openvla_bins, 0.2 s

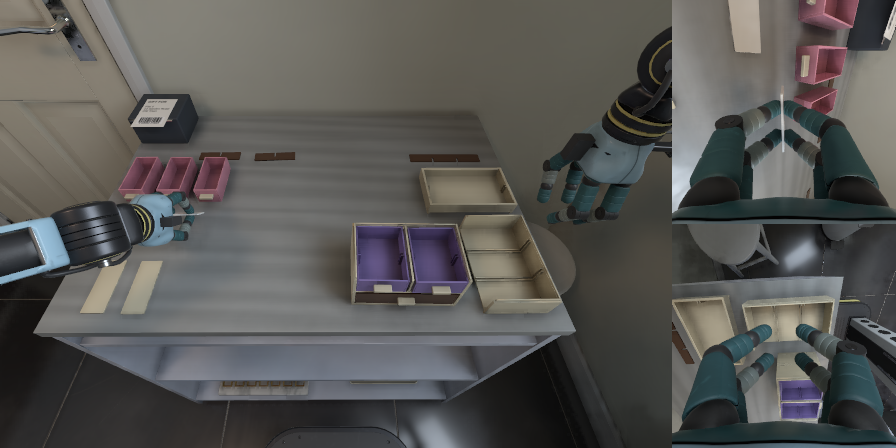R 336 -27 475, -1 61 79, -4 79 -61, 24, tips 19 -20 131, 19 20 131, -19 20 131, -19 -20 131. L -301 -19 613, 0 -14 99, 0 -99 -14, 0, tips 19 4 130, 19 -8 131, -19 -7 131, -19 5 130. Base. Head 0 53. Camera 530, 0 -60 -80

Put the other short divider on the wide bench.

128 128 128 128 128 128 55 128 128 128 128 128 128 128 128 128 128 128 128 126 133 136 128 128 128 1 128 128 128 128 128 128 128 128 128 128 128 128 128 128 128 128 128
